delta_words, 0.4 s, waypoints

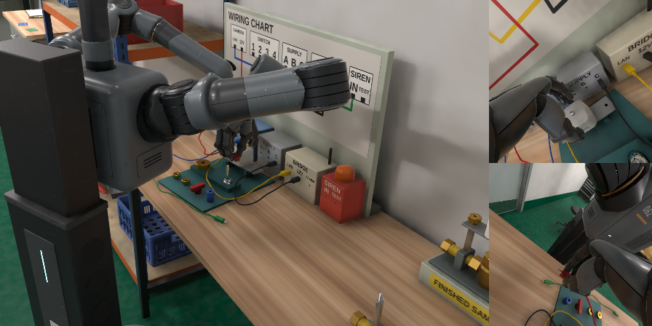R -17 551 1151, 0 100 0, -83 0 -56, 7, tips 17 35 123, 25 59 124, 6 58 124, -14 43 56. L 2 647 1415, 0 100 0, -76 0 -65, 64, tips 17 -7 124, 27 -88 125, 6 -88 125, -13 -40 66. Base. Camera 747, 1 45 89, 100 -2 0

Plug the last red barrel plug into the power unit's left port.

R right 0 close 7t503524490i499488496m500489495r500500500 L down 27 away 1 tipaway 0 open 2t500500500i500501500m500501500r500500500 B500500500
